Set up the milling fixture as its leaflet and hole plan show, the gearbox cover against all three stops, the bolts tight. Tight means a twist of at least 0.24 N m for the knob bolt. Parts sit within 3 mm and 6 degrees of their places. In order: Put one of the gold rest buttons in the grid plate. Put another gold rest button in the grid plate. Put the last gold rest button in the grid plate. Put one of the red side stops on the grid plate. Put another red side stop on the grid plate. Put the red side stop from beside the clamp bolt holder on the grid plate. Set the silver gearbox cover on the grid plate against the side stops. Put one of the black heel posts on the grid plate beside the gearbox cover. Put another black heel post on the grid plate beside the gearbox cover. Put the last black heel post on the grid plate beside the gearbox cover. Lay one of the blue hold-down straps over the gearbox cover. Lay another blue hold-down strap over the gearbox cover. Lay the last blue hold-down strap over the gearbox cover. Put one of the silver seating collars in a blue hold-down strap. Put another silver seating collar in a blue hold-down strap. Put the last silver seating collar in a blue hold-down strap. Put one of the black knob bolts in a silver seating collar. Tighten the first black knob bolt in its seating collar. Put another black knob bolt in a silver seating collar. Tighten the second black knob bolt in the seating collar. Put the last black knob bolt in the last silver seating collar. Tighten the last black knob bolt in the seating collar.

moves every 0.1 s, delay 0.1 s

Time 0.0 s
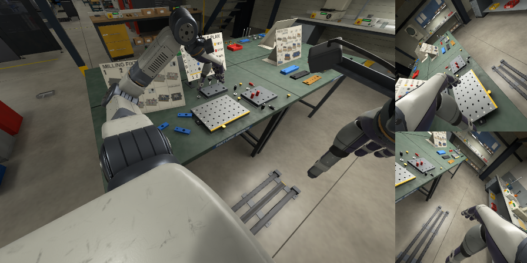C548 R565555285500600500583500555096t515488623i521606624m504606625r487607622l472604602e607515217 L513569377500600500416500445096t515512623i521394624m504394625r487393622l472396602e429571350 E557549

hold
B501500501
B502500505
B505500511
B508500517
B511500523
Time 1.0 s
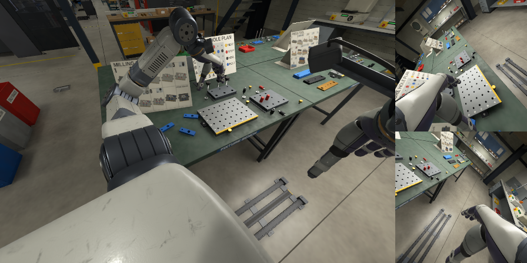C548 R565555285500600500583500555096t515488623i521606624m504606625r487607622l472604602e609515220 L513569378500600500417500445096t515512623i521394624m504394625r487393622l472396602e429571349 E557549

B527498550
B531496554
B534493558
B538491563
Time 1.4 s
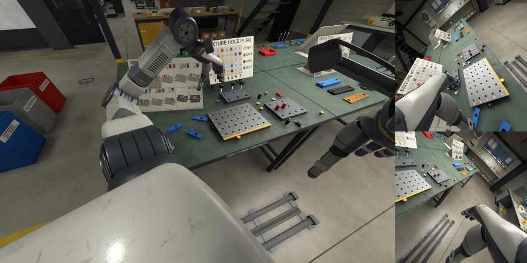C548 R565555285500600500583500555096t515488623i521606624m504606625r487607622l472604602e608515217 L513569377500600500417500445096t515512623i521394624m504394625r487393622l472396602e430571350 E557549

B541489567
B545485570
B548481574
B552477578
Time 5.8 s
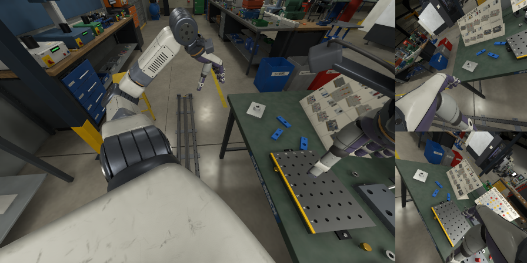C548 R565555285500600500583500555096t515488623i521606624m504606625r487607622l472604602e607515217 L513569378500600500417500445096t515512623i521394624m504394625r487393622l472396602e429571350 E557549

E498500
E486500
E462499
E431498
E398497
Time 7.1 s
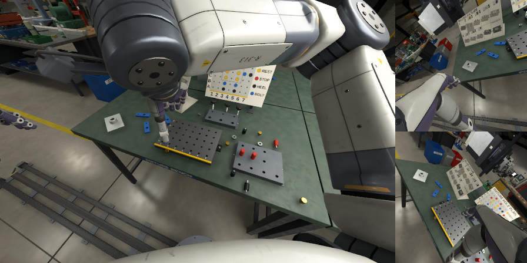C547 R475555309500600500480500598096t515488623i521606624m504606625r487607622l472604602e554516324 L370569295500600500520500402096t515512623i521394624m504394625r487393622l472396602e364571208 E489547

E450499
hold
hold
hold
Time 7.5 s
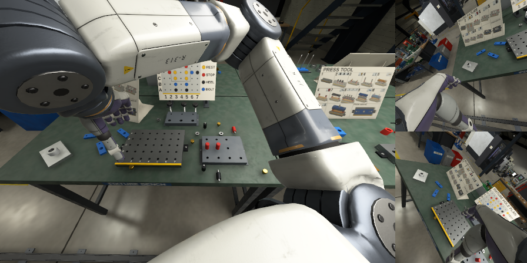C546 R454556298500600500453500588096t515488623i521606624m504606625r487607622l472604602e525516335 L357570255500600500547500412096t515512623i521394624m504394625r487393622l472396602e376572169 E473547

hold
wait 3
R500501499499500500500
R501503498497499499500
R503505497495499499500e505502502
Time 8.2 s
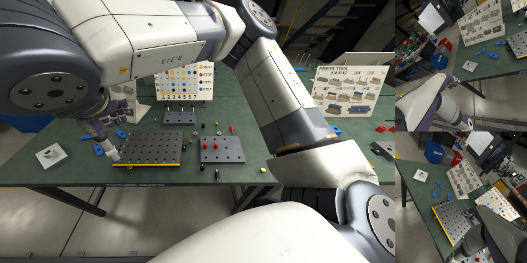C546 R453556298500600499452501588096t515488623i521606624m504606625r487607622l472604602e524516335 L356570254500600500548500412096t515512623i521394624m504394625r487393622l472396602e377572168 E472547

R504507495492499498500e508502504
R506509492488498498500e511503505
R508511489485498498500e513506507
R509512486482498498500e516508508
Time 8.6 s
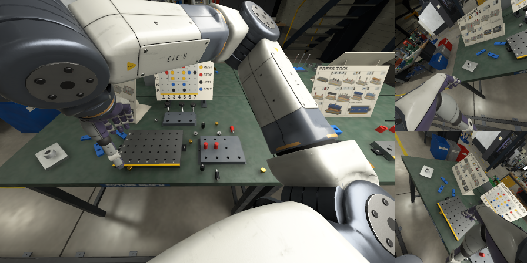C546 R455559295503599487450512586096t515488623i521606624m504606625r487607622l472604602e526517336 L356570254500600500548500412096t515512623i521394624m504394625r487393622l472396602e377572168 E472547

R510512483478498498500e517510508
R511510480475498498500e520510508
R512507477472499498500e523511509
R513502474469500499500e525513509
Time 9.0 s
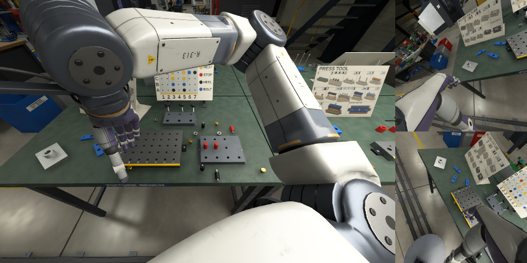C546 R460563286507589455449542575096t515488623i521606624m504606625r487607622l472604602e535521340 L356570254500600500548500412096t515512623i521394624m504394625r487393622l472396602e377572168 E472547

R512496472466502500500e528514509
R511489472463503502500e530516508
R509482473460506503500e533518507
R506473477458508504500e535519506
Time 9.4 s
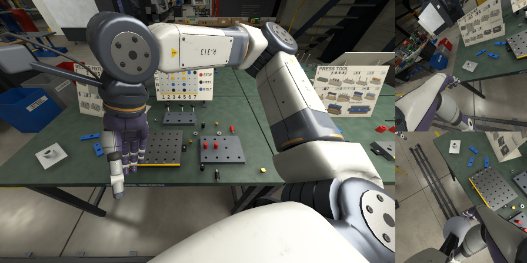C546 R464559273504559419451571550096t515488623i521606624m504606625r487607622l472604602e545527343 L356570254500600500548500412096t515512623i521394624m504394625r487393622l472396602e377572168 E472547

R503464484456512504500e536519504
R499457493454515505500e537519502
R495451505452519505500e540520500
R492448519452522505500e540521498
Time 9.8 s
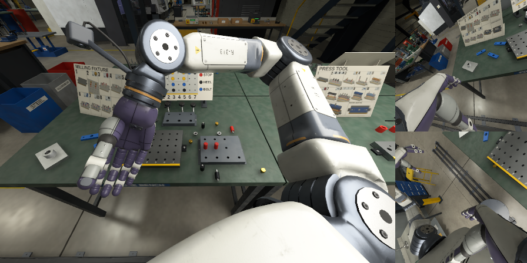C546 R464544268488512401452586516096t515488623i521606624m504606625r487607622l472604602e556532344 L356570254500600500548500412096t515512623i521394624m504394625r487393622l472396602e377572168 E472547

R490448536452526505500e541521495
R489451553451530503500e543522493
R491461569452533501500e543522490
R495472583453535499500e543520487
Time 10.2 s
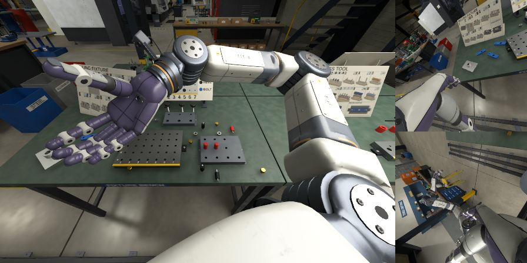C546 R458521288452447430446581476096t515488623i521606624m504606625r487607622l472604602e575542342 L356570254500600500548500412096t515512623i521394624m504394625r487393622l472396602e377572168 E472547

R500487595453537497500e543517484
R508504604453539494500e542516481
R517522608453540491500e539517480
R527539606454540488500
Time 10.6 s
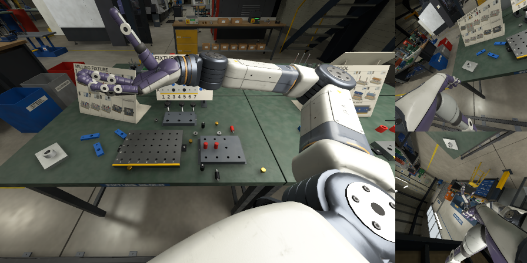C546 R459519328429430500436565460096t515488623i521606624m504606625r487607622l472604602e590547336 L356569254500600500548500412096t515512623i521394624m504394625r487393622l472396602e377571168 E472547

R537553604454540486500e534512478
R547565596453538485500e529512479
R554572589452537485500e524511482
R560574581451536486500e517507486
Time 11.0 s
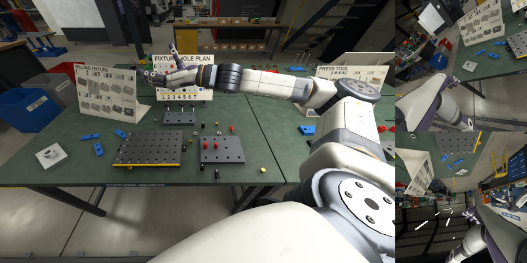C546 R474543368436466569427554459096t515488623i521606624m504606625r487607622l472604602e602552328 L356570254500600500548500412096t515512623i521394624m504394625r487393622l472396602e377572168 E472547

R565574575449536488500e510506491
R565568565448535491500e503506497
R561559554449534495500e496508503
R553549541452531498500e492507507
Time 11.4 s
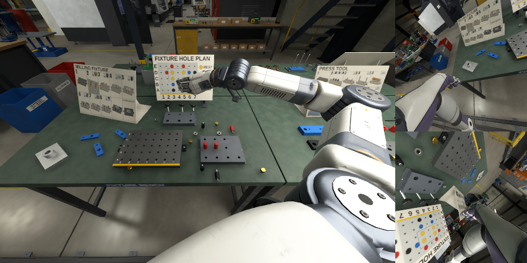C546 R497569393469522592417541462096t515488623i521606624m504606625r487607622l472604602e605554326 L356570254500600500548500412096t515512623i521394624m504394625r487393622l472396602e377572168 E472547

R545540528456528501500e489507509
R537532517459525503500e490507508
R532527508461522504500e490507508
R526522501465518504500e491506507
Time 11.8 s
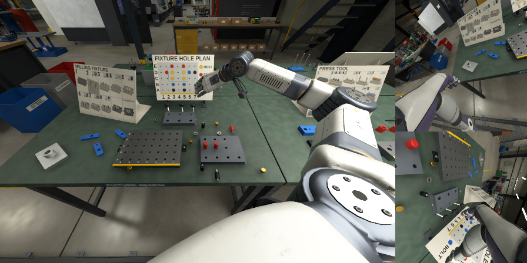C546 R516587402501576565404520478096t515488623i521606624m504606625r487607622l472604602e601557329 L356570254500600500548500412096t515512623i521394624m504394625r487393622l472396602e377572168 E472547

R522518496467515504500e491508506
R518513493470513505500e492506506
R514510492474511505500e494505504
R512508492477509504500e494506504
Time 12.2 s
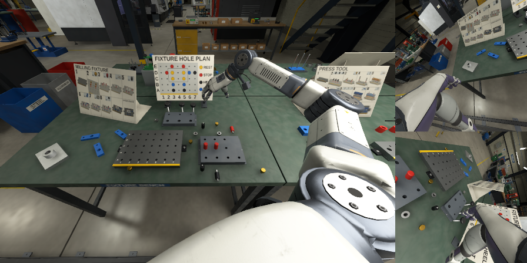C546 R523593399504594533401509489096t515488623i521606624m504606625r487607622l472604602e598559330 L356570254500600500548500412096t515512623i521394624m504394625r487393622l472396602e377571168 E472547

R509504492480507504500e494505504
R507503493483505504500e495505503
R505501494487504503500e496505502
R504501495490503502500e497503502
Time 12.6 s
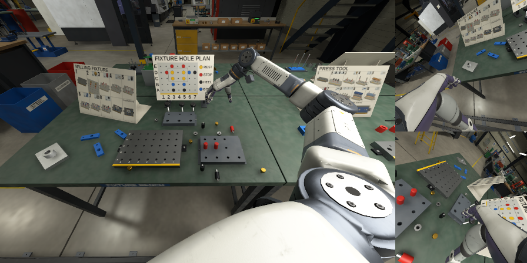C546 R527595395501600506400501497096t515488623i521606624m504606625r487607622l472604602e596561332 L356570254500600500548500412096t515512623i521394624m504394625r487393622l472396602e377572168 E472547

R502500497494502501500
hold
R500499500499500500500
hold
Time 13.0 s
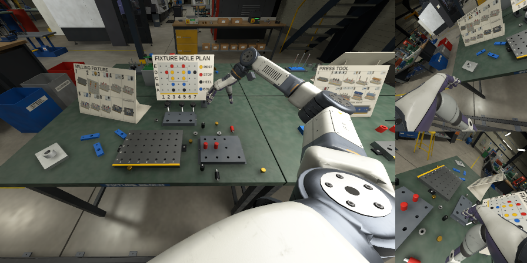C546 R527595394500600500400500498096t515488623i521606624m504606625r487607622l472604602e596561332 L356569254500600500548500412096t515512623i521394624m504394625r487393622l472396602e377571168 E472547

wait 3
Ri501500500r500489501l500498501
Ri502500500m501500500r500458494l502476507
Rm502500500r502436467l506446496
Ri502500500m502500500r503448447l507438468
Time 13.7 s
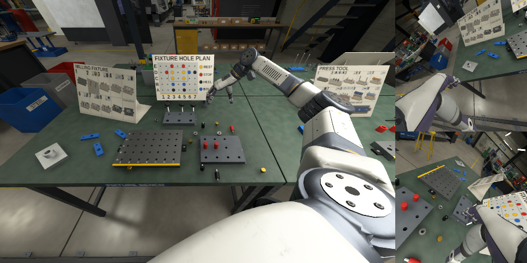C546 R527595394500600500400500498096t515488623i522605624m504606625r487579621l473590608e595561332 L356569254500600500548500412096t515512623i521394624m504394625r487393622l472396602e377571168 E472547

Rr502476453l504461454
hold
Rr500500493l500501484
Rt500501500i500499500m500499500r500500497l501500495
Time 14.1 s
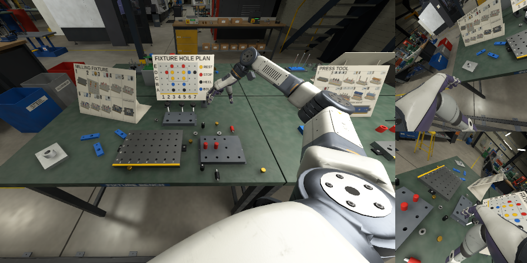C546 R527595394500600500400500498096t515488623i524605624m506606625r490540569l478539566e595561332 L356569254500600500548500412096t515512623i521394624m504394625r487393622l472396602e377571168 E472547

R500507500t500512501i500485501m500488500l501500497
R500518500i500485501l501500498
R500533500t500514501i500487500m500488500
R501545500t500512500i500489500m500488500
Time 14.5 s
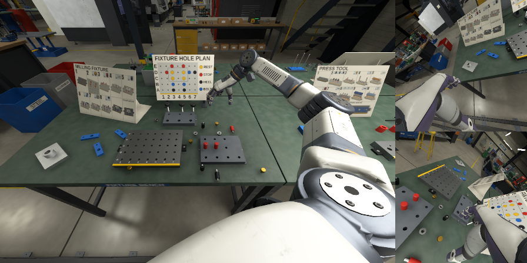C546 R527598394500600500400500498083t515497624i524593626m506597625r490540566l479539560e596562332 L356569254500600500548500412096t515512623i521394624m504394625r487393622l472396602e377571168 E472547

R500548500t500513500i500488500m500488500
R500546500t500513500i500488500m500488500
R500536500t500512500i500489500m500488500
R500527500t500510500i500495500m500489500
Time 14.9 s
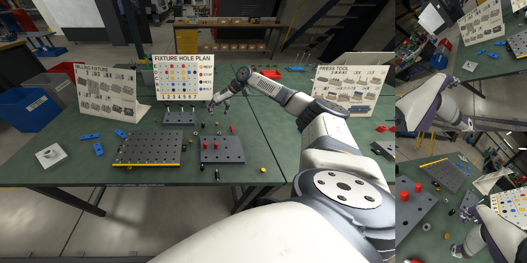C546 R527617394500600500400500498051t515513624i524578625m506582625r490540566l479539560e596569331 L356569254500600500548500412096t515512623i521394624m504394625r487393622l472396602e377571168 E472547

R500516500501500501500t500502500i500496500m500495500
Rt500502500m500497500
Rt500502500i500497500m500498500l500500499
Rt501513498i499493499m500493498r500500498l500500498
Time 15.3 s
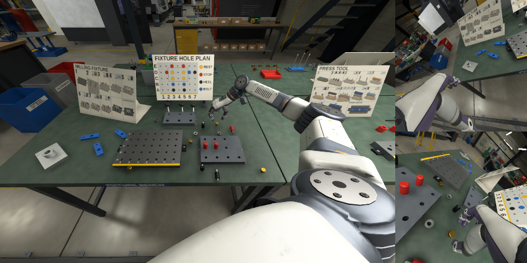C546 R527622394500600500400500498039t515519624i524573625m506574625r490540566l479539560e596570330 L356569254500600500548500412096t515512623i521394624m504394625r487393622l472396602e377571168 E472547

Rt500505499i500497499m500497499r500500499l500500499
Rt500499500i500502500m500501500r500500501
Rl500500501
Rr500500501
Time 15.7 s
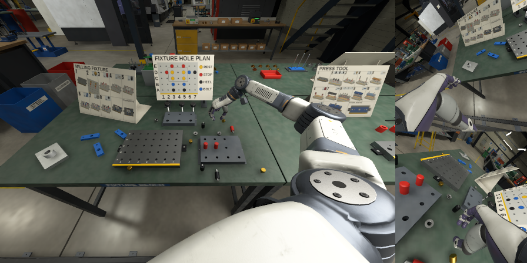C546 R527622394499600500400499498029t516526624i523569625m506570624r490540565l479539559e596570330 L356569254500600500548500412096t515512623i521394624m504394625r487393622l472396602e377571168 E472547

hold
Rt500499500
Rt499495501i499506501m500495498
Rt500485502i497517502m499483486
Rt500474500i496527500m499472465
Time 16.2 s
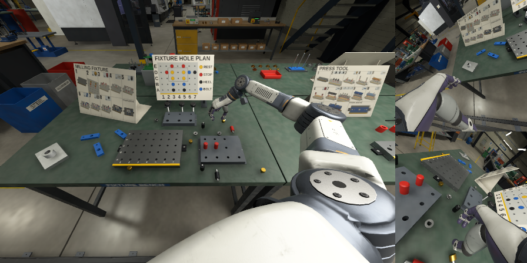C546 R527622394499600501400499498040t515517625i523579627m506565621r490540566l478539560e596570330 L356569254500600500548500412096t515512623i521394624m504394625r487393622l472396602e377571168 E472547

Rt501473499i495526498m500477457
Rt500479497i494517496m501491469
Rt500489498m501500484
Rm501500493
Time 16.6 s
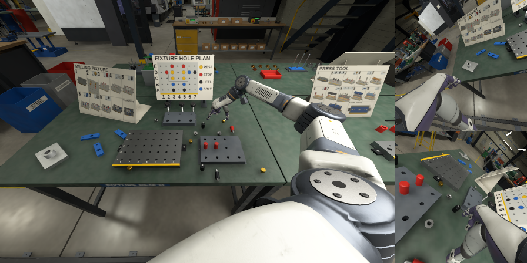C546 R527622394499600501400499498069t515490624i517604624m506544580r490540566l478539560e596570330 L356569254500600500548500412096t515512623i521394624m504394625r487393622l472396602e377571168 E472547

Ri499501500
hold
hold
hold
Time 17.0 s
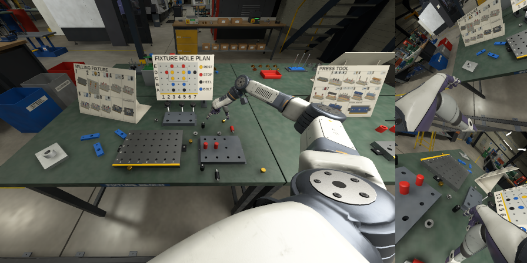C546 R527622394499600501400499498072t515488623i515606623m506543575r490540566l478539560e596570330 L356569254500600500548500412096t515512623i521394624m504394625r487393622l472396602e377571168 E472547

R501494500501502499500t500508501i500492502
R501489500503505499500t500512502i500488502
R503491501507510498500t500514501i500488501
R504498501509513498500t500512500i500488500
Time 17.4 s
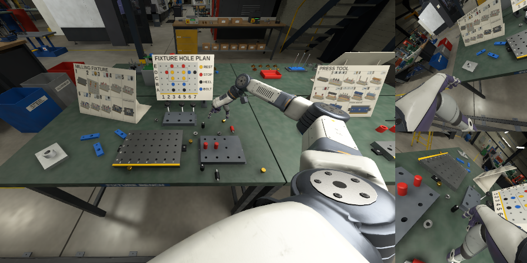C546 R528619395501600504400501504055t515499625i515594626m506543575r490540566l478539560e598569329 L356569254500600500548500412096t515512623i521394624m504394625r487393622l472396602e377571168 E472547

R505504501511516497500t500510500i500489500
R504505501512516498500t500512500i500488500e518488487
R504505501512516497500t500513500i500489500e516488488
R504504501512516498500i500489500e513493489
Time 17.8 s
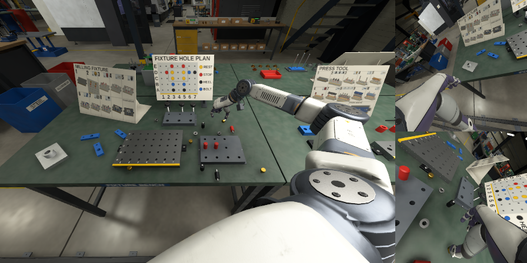C546 R529621396506598517403502523037t515511625i515582626m506543575r490540566l478539560e604567325 L356569254500600500548500412096t515512623i521394624m504394625r487393622l472396602e377572168 E472547

R504504501512516497500t500509500i500493500e510496491
R504505501511516496500t500507500i500495500
R503505502511515495500t500502500i500496500
R503505502510515494500t500499500i500498500
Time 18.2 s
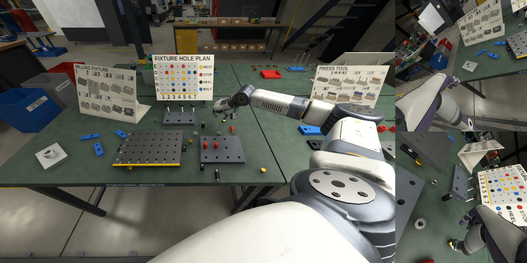C546 R531622397515594529410501543021t515522625i515573626m507543575r490540566l478539560e608564322 L356570254500600500548500412096t515512623i521394624m504394625r487393622l472396602e377572168 E472547

R503506502510516493500t501507498i501490498m500500499r500500499l501500499
R503505503510517493500t500501500i500499500r500501500l501500500
R503505503510517492500t500508499i500493499m500500499r500500499l500500499
R503505504509516492500t499498501i499504501m500500501r500500501l500500501
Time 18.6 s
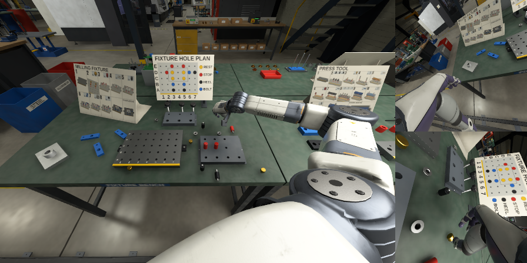C546 R533624398530588536421502561016t515524624i516567625m507543574r490540566l479539559e607566322 L356569254500600500548500412096t515512623i521394624m504394625r487393622l472396602e377572168 E472547

R502504503509514493500
R502505503508513494500
R502503502506510495500
R501502501504507496500
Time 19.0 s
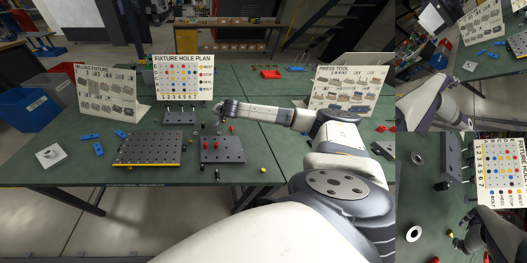C546 R535626399544581539433500575018t515523625i515570626m507543575r490540567l479539560e603570325 L356569254500600500548500412096t515512623i521394624m504394625r487393622l472396602e377571168 E472547

hold
hold
hold
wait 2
R502510503
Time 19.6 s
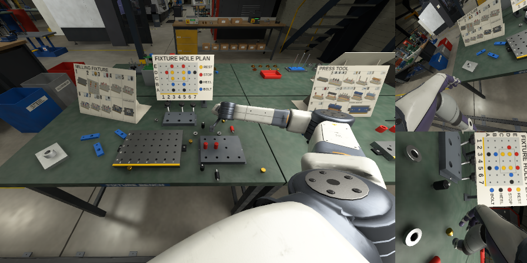C546 R535626399548579539437500577018t515523625i515570626m507543575r490540567l479539560e601572326 L356569254500600500548500412096t515512623i521394624m504394625r487393622l472396602e377572168 E472547

R504520505500499500500
R505525505
R505521505
R503513503
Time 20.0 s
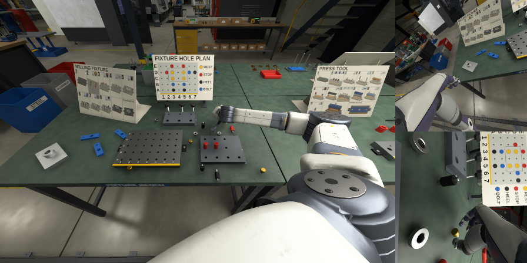C546 R536632401547579539436500577018t515523625i515570626m507543575r490540567l479539560e601574325 L356569254500600500548500412096t515512623i521394624m504394625r487393622l472396602e377572168 E472547

hold
hold
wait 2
Rt500507500i500494500
hold
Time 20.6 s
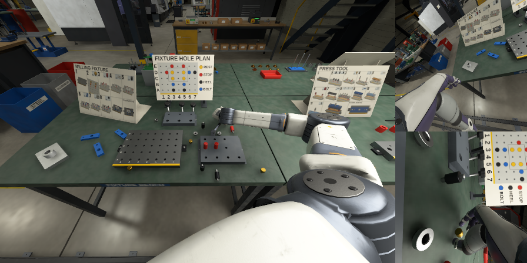C546 R537635401547579540436500577018t515523625i515570626m507543575r490540567l479539560e600575325 L356569254500600500548500412096t515512623i521394624m504394625r487393622l472396602e377572168 E472547

Rt500507500i500494500
Rt500506500i500494500
Rt501503499i501495499m500500499r500500499l500500499
Rt501507498i501491498m500500497r500500498l500500498
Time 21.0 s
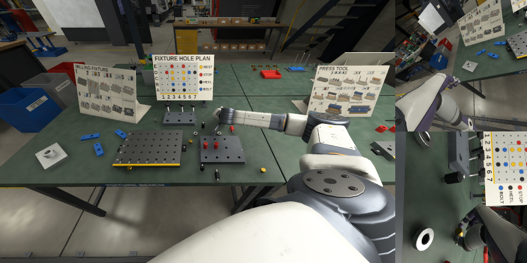C546 R537635402547579540436500577007t515531625i515563626m507543575r490540566l479539560e600575325 L356569254500600500548500412096t515512623i521394624m504394625r487393622l472396602e377572168 E472547

Rt501511496i502488496r500500497l501500497
Rt501512496m500500497r500500497
Rt501512496i502488496m500500497r500500497l501501497
Rt501512497m500500497r500500497
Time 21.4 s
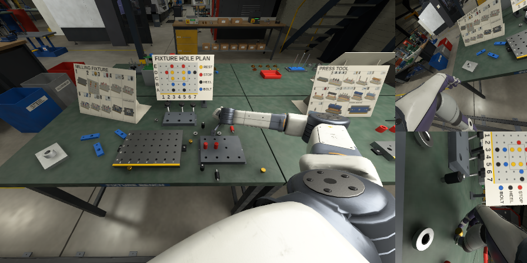C546 R537635401547579540436500577006t515532624i515562625m507544571r490540563l479540557e600575325 L356569254500600500548500412096t515512623i521394624m504394625r487393622l472396602e377572168 E472547

Rm500500497r500500497l500500498
Rm500500497r500500497l500500498
R500499499
R499496499m500500497r500501497l500501498
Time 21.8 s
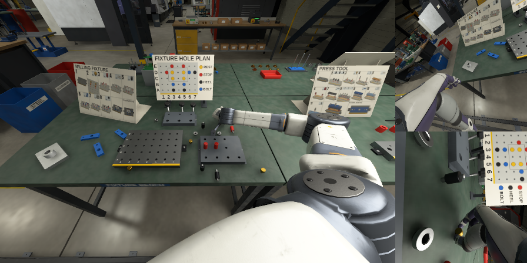C546 R537635401547579540436500577006t515532624i515561625m507544567r490540560l479540554e600575325 L356569254500600500548500412096t515512623i521394624m504394625r487393622l472396602e377572168 E472547

R499493499
R498491498m500500497r500501498l500501498
R498492498
Rm500501498r500501499l500501498
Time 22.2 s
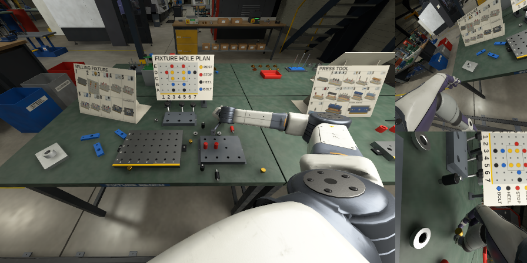C546 R536632401547579540436500577006t515532624i515561625m507544565r490541557l478541552e601574325 L356569254500600500548500412096t515512623i521394624m504394625r487393622l472396602e377572168 E472547

hold
hold
R496486497r499501499
R491472494500500501500
R481459489498500503500
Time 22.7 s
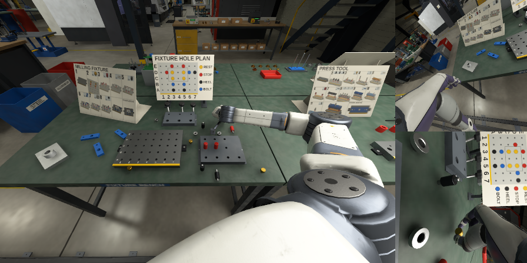C546 R535629400547579540436500577006t515532624i515561625m507545563r490542556l478542551e601573325 L356569254500600500548500412096t515512623i521394624m504394625r487393622l472396602e377571168 E472547

R472458485494499506500
R462467484490498510500e487493512
R456480484488498513500e484497513
R453493485486498515500
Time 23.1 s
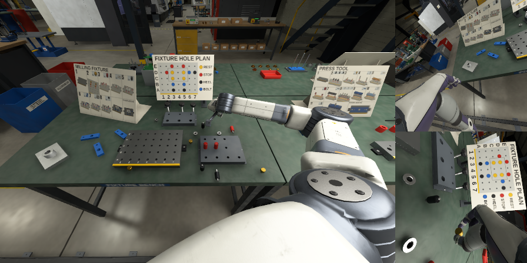C546 R524615394539586533435500576006t515532624i515561625m507545563r490542556l478542551e597570329 L356570254500600500548500412096t515512623i521394624m504394625r487393622l472396602e377572168 E472547

R454497485486498516500
R455499486485497516500
R455498486486497517500
R455499486486497517500
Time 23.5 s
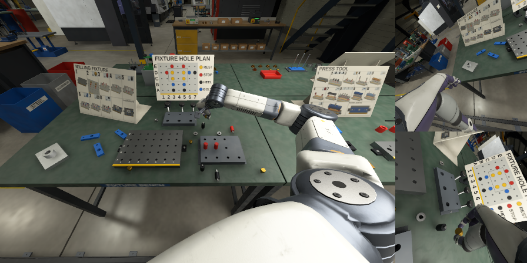C546 R508615388522596519433501574006t515532624i515561625m507545563r490542556l478542551e592573332 L356570254500600500548500412096t515512623i521394624m504394625r487393622l472396602e377572168 E472547

R456500486486498516500
R456500486486498516500
R455500486485498516500e478509508
R454500486485497516500
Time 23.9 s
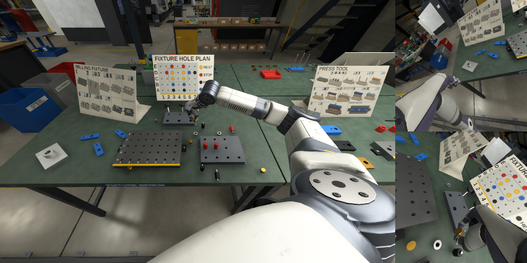C546 R488615381499600498430500571006t515532624i515561625m507545563r490542556l478542551e582578336 L356570254500600500548500412096t515512623i521394624m504394625r487393622l472396602e377572168 E472547

R455500486485497515500
R456501486485498515500
R455501486485498515500
R454501486485498515500
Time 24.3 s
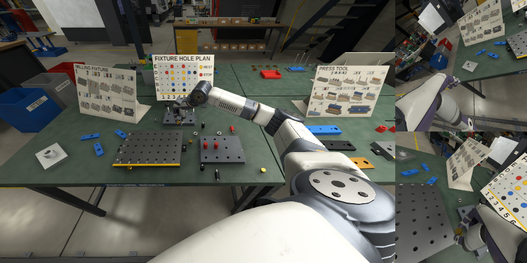C546 R470615375480595477427501569006t515532624i515561625m507545563r490542556l478542551e572583338 L356570254500600500548500412096t515512623i521394624m504394625r487393622l472396602e377572168 E472547

R454501486484497515500
R455502486484497515500
R454502486484498515500
R454502486485498515500e467517497
